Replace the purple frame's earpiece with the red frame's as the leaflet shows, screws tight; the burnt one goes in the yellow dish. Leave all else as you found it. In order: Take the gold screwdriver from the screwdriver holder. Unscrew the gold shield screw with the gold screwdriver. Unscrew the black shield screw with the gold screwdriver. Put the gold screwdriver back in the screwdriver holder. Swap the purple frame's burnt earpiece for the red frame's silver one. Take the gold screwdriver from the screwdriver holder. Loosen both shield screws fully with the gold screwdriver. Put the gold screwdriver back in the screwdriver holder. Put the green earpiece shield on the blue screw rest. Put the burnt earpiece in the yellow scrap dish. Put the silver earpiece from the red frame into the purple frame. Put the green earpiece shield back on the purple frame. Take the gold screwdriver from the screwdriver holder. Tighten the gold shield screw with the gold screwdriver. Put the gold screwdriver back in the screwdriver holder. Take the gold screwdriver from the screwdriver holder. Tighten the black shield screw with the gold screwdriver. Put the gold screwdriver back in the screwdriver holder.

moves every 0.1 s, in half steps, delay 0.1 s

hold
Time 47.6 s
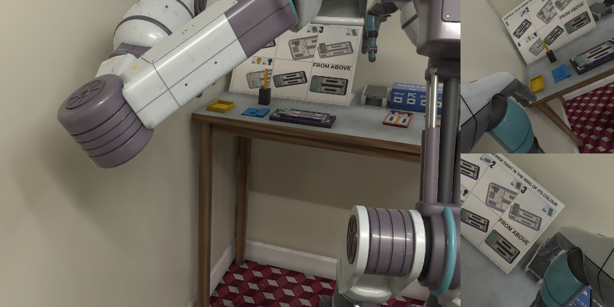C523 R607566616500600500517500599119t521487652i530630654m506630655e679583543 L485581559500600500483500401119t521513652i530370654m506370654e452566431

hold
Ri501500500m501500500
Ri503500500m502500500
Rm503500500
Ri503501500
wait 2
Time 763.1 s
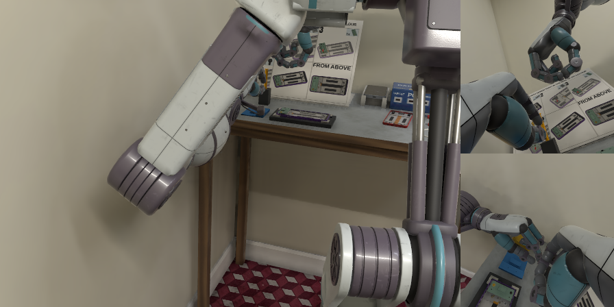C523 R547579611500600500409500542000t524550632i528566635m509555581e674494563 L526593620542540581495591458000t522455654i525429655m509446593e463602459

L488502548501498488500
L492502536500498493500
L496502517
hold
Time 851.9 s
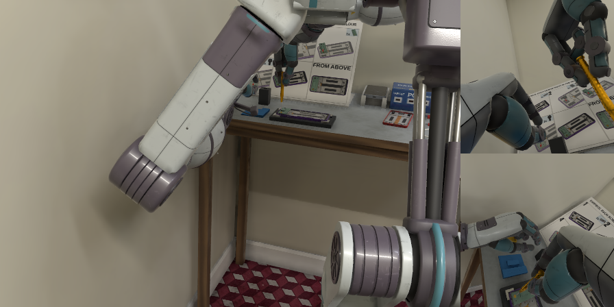C523 R542584597499600508461492592000t524546653i526570655m509556579e667510565 L521594622545536582504591458000t522455654i525429655m509446593e463601460

R497500500501584496500
R497500498501582496500e396512513
R497500498501582496500e397510508
R498500499501584496500
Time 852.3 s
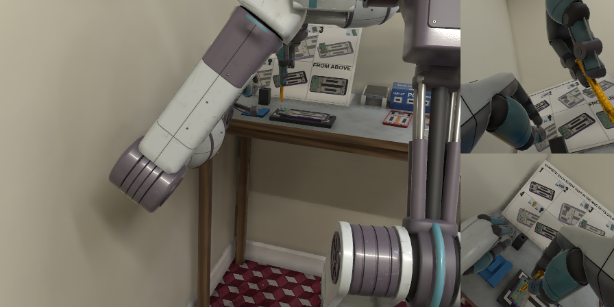C523 R542584597503600506521493597000t524546653i526570655m509556579e649515568 L521594622545536582504591458000t522455654i525429655m509446593e463601460

R498500499501584496500e405514500
R498502499499582494500e404460501
R497500500498582496500e405418500
R496496502500584497500e411418494
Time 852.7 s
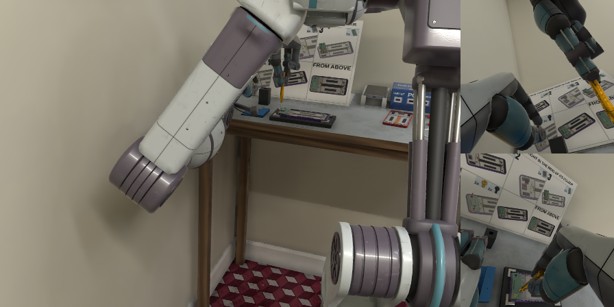C523 R542584596507600503574493567000t524546653i526569655m509556579e630515569 L521594622545536582504591458000t522455654i525429655m509446593e463602460

R499496502500584497500e422440489
R499498502498582499500e435460489
R500498503498582499500e448476491
R500500503498576499500e461490493
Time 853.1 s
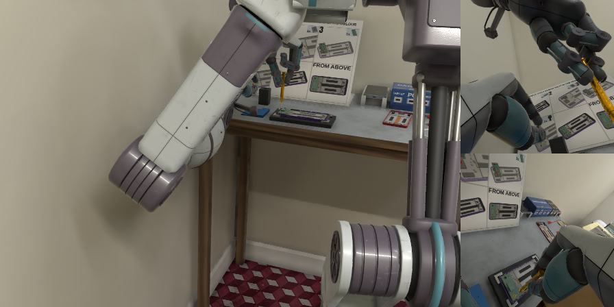C523 R541584596507600499599493513000t524546653i526569655m509556579e614502567 L521594622545536582504591458000t522455654i525429655m509446593e463601460

R499498502498566499500e475500494
R499496502498554499500
R502500501497544500500e494510498
R502500501497532500500
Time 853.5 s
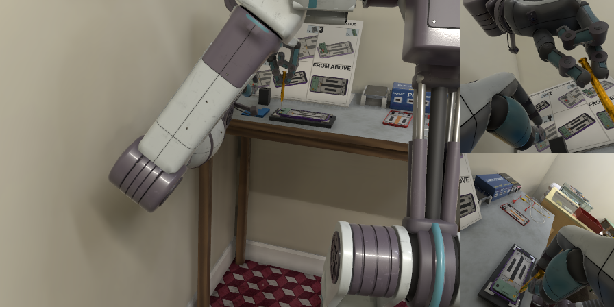C523 R541583596507600495593492464000t524546653i526569655m509556579e608502566 L521594622545536582504591458000t522455654i525429655m509446593e463601460

R502500501500522500500
R500504500
R499502502499498502500
R498502499499490502500
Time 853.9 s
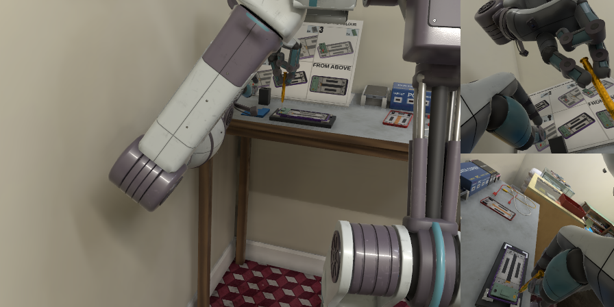C523 R541584597505600493585492448000t524546653i526569655m509556579e608503566 L521595622545536582504591458000t522455654i525429655m509446593e463601460

R501504498500488500500
R500502500501490498500
R500502500500492500500
hold
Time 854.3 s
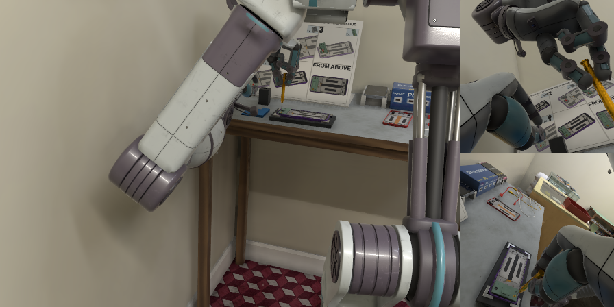C523 R541584597506600493589492455000t524546653i526569655m509556579e608503566 L521594622545536582504591458000t522455654i525429655m509446593e463601460

hold
hold
R500502500500498500500
R500504500500496500500
R500504500500496500500
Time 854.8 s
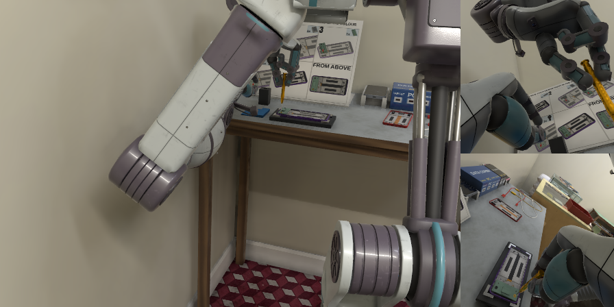C523 R541585597505600493590492457000t524546653i526569655m509556579e608503566 L521594622545536582504591458000t522455654i525429655m509446593e463601460

R500502500501496498500
R500502500501494498500
R500504500e503508502
hold
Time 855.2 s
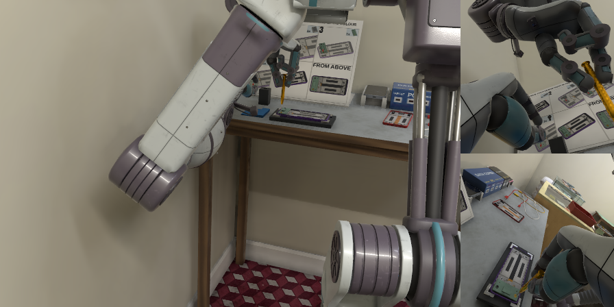C523 R541585597506600494591492460000t524546653i526569655m509556579e608502566 L521594622545536582504591458000t522455654i525429655m509446593e463601460

hold
hold
hold
R498504499499494502500
